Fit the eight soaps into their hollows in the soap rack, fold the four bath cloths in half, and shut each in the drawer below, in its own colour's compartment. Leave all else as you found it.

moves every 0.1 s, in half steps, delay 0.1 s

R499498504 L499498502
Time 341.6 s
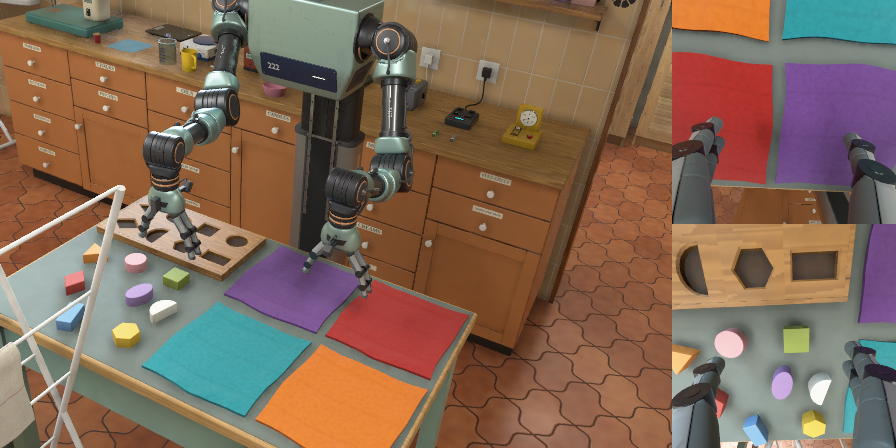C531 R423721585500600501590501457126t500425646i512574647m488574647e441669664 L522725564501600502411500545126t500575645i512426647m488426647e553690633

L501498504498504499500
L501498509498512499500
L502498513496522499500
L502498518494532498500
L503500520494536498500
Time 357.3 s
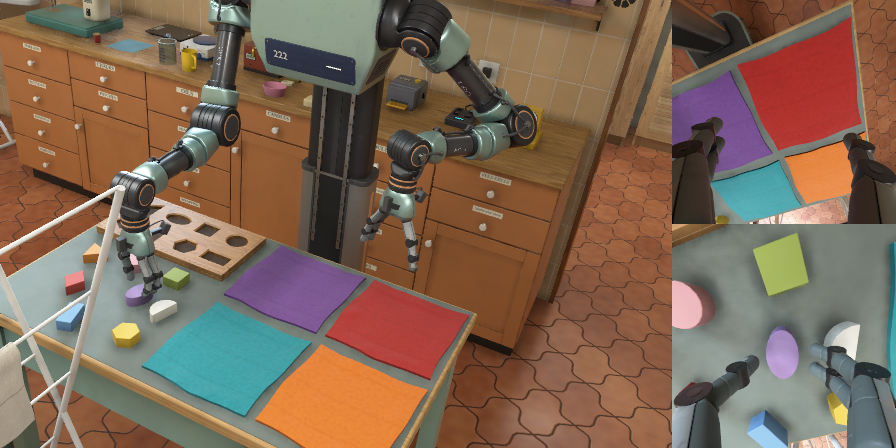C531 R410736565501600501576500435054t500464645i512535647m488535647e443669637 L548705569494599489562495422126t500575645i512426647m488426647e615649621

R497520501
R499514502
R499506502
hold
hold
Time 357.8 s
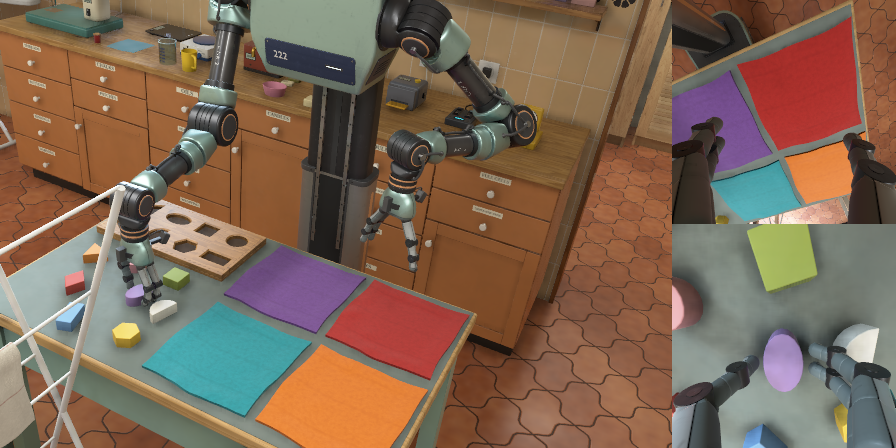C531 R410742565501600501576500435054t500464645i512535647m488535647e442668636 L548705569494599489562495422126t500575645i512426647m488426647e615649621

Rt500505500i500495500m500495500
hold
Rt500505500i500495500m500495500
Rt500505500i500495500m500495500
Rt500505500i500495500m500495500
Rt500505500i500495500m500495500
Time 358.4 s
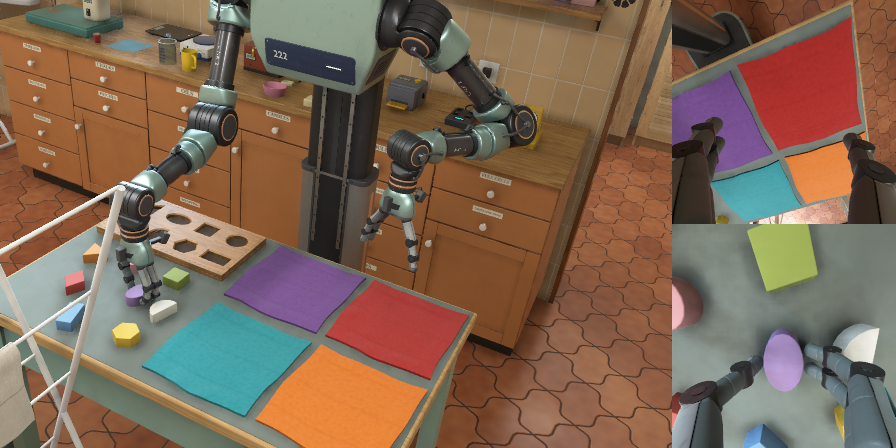C531 R410742565501600501576500435043t500469645i512530647m488530647e442669636 L548705569494599489562495422126t500575645i512426647m488426647e615649621

Rt500499500i500495500m500495500
Rt500503499i500498499m500498499
Rt500508498i500494498m500494498
Rt500514496i500492497m500492497
Rt500514496i500491498m500491498
Rt500514496i500491498m500491498
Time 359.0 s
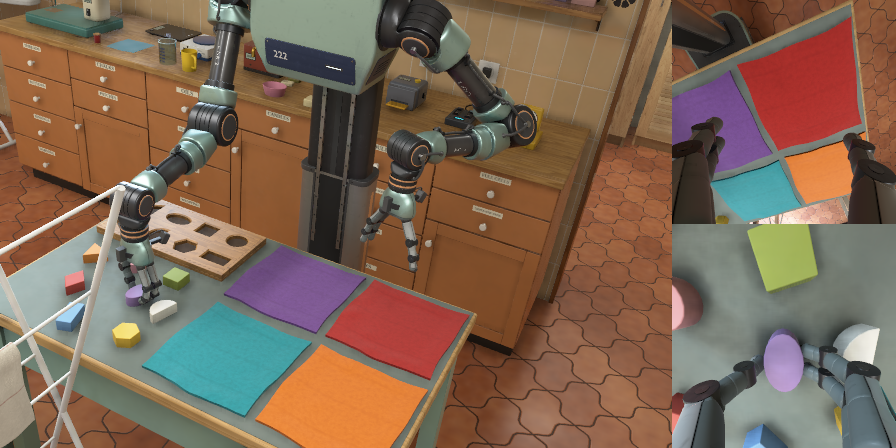C531 R410742565501600501576500435036t500473645i512526646m488526646e442669636 L548705569494599489562495422126t500575645i512426647m488426647e615649621

hold
Ri500490498m500490498
hold
R499490502
R499476502
R500460511500504500500
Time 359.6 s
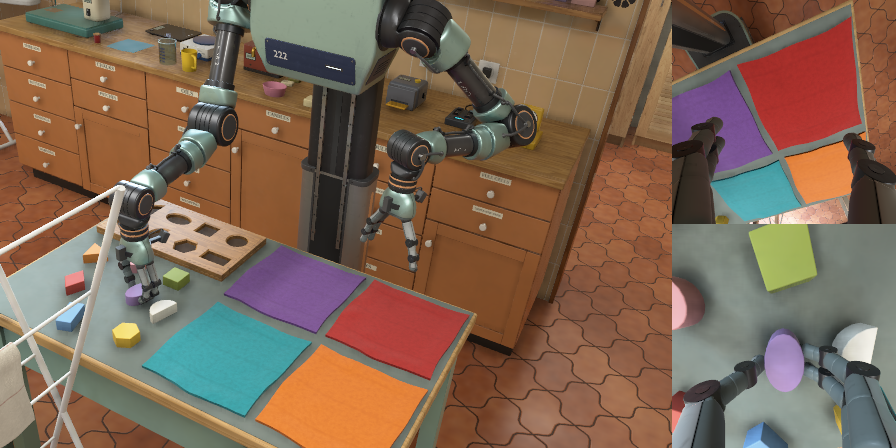C531 R410741565501600501576500435036t500473645i512526647m488526647e442669636 L548705569494599489562495422126t500575645i512426647m488426647e615649621

R502448524500512500500
R504452537500522500500
R503466550500530500500
R504480561500536500500
R502488571500536500500
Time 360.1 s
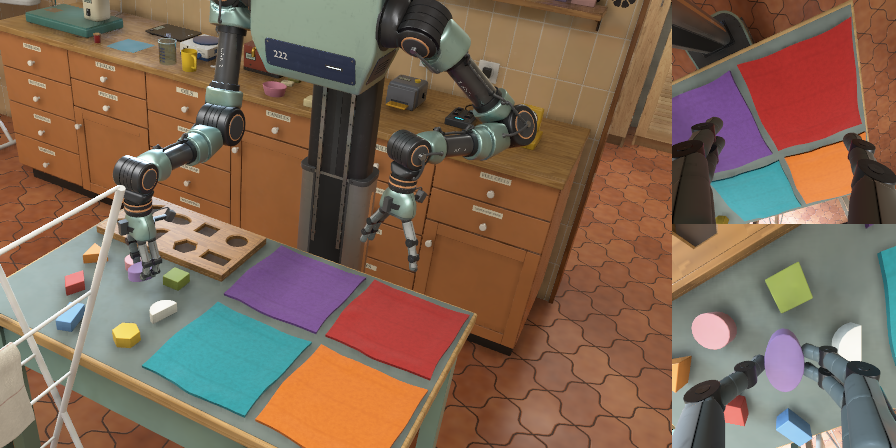C531 R411730574501600500563500422036t500473645i512526647m488526647e445672644 L548705569494599489562495422126t500575645i512426647m488426647e615649621

R504494578501536498500
R506498585501536498500
R506498585502536501500
R506498589502538501500
R508498586500536500500
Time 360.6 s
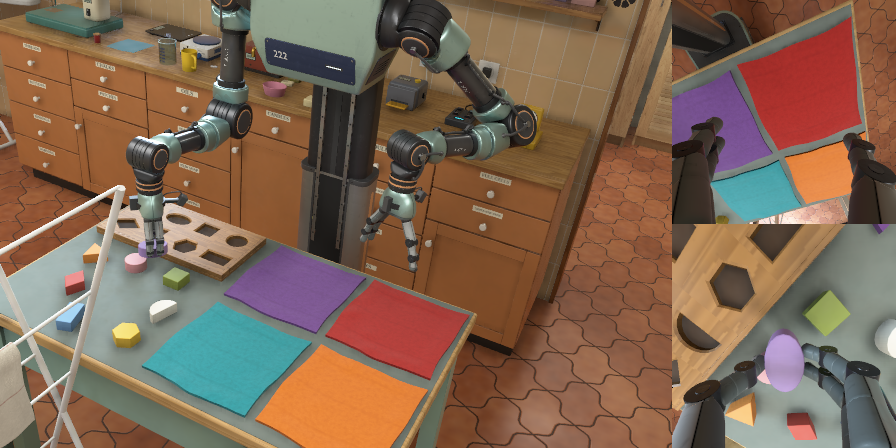C531 R412729596501600501532500405036t500473645i512526647m488526647e448675665 L548705569494599489562495422126t500575645i512426647m488426647e615649621

R508500586500536500500
R506500583501536498500
R508500586501536498500
R506500585500536500500
R506500585500536500500
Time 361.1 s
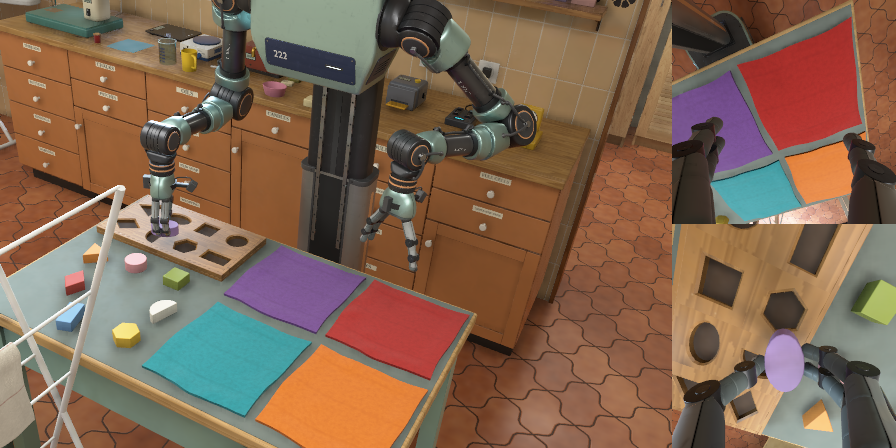C531 R414729619501600500498500400036t500473645i512526647m488526647e446672690 L548705569494599489562495422126t500575645i512426647m488426647e615649621

R506500585500536500500
R505498587500536500500
R506504579501534498500
R506516566501532498500
R504524548500524500500
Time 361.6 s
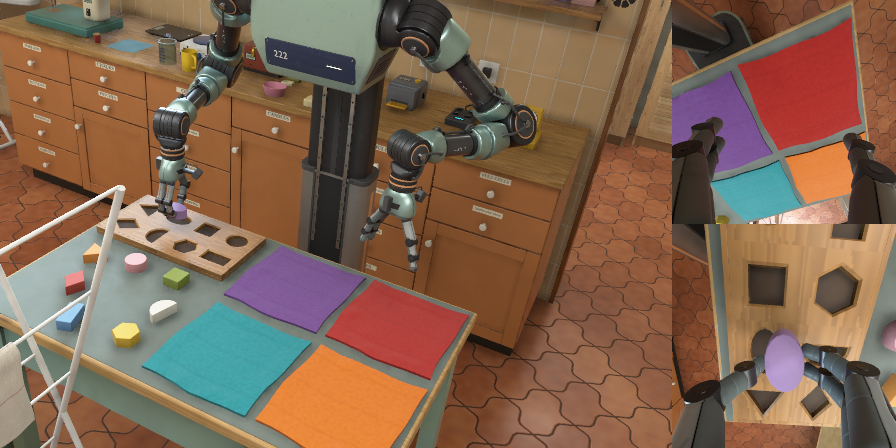C531 R416730642502600500465500406036t500473645i512526647m488526647e437659715 L548705569494599489562495422126t500575645i512426647m488426647e615649621

R502526535500514500500
R502520518
R502508507
hold
hold
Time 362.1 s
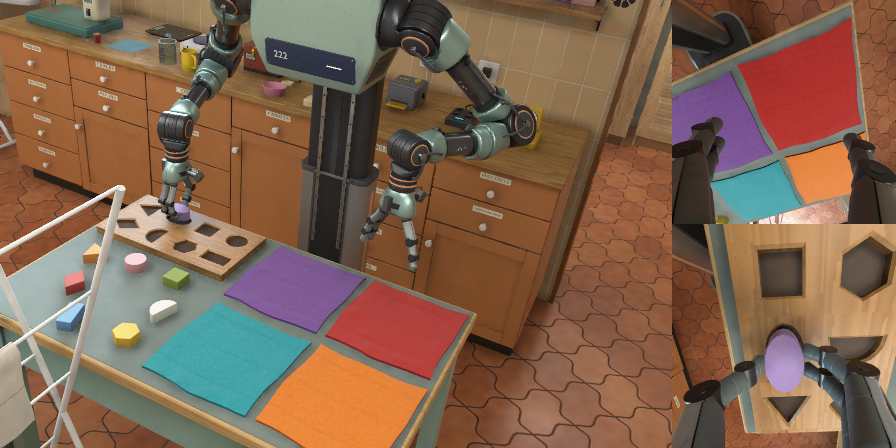C531 R417735648502600500457500410036t500473645i512526647m488526647e436654721 L548705569494599489562495422126t500575645i512426647m488426647e615649621

hold
hold
hold
R501500498
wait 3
R498502499500502500500
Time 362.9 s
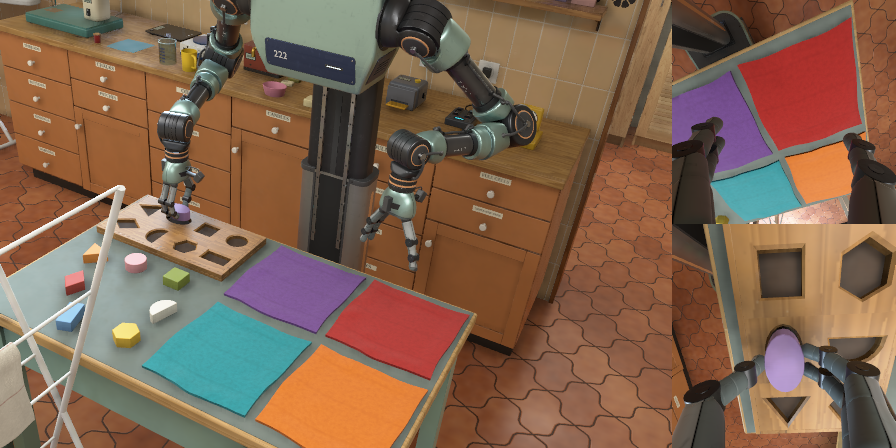C531 R417735648502600500457500410036t500473645i512526647m488526647e436654721 L548705569494599489562495422126t500575645i512426647m488426647e615649621

R497504501
R499506502
R499508502
R500510500
R502508501
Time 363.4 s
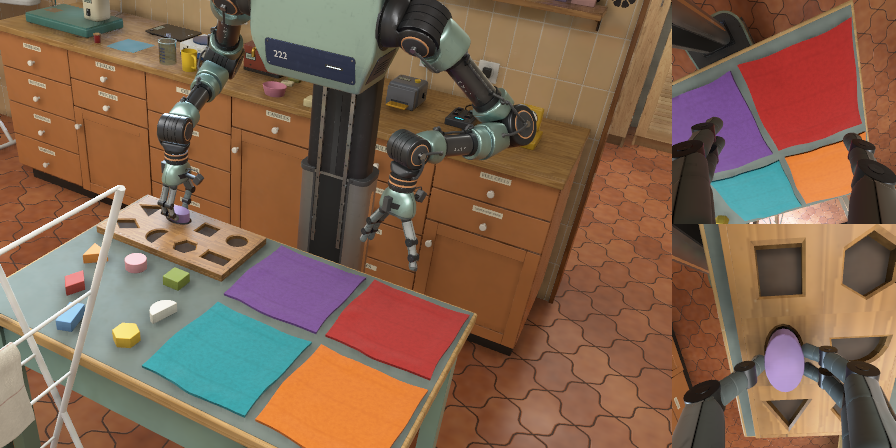C531 R416737648502600500456500410036t500473645i512526647m488526647e437655720 L548705569494599489562495422126t500575645i512426647m488426647e615649621

R502506501
R502504501
hold
R500500500
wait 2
Rt500509498i500492498m500492498
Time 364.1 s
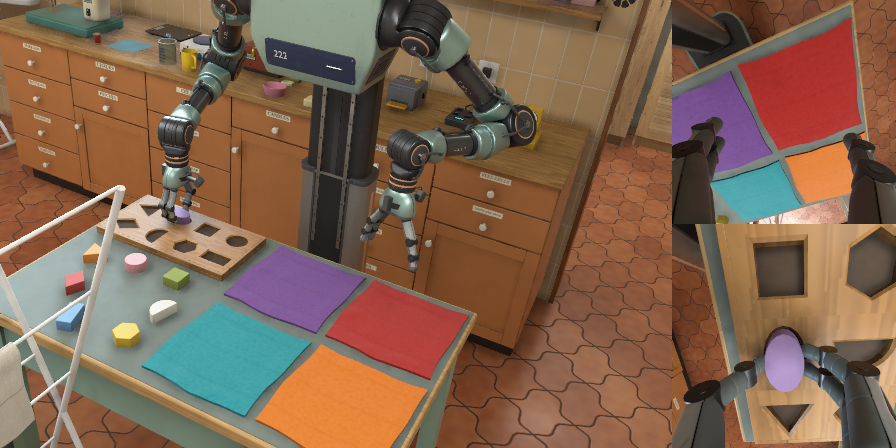C531 R417738648502600500456500410036t500473645i512526647m488526647e438656720 L548705569494599489562495422126t500575645i512426647m488426647e615649621

Rt500503499i500497499m500497499
Rt500499500i500501500m500501500
Rt500498500i500502500m500502500
Rt500497500i500504500m500504500
Rt500496500i500504500m500504500
Rt500492500i500508500m500508500
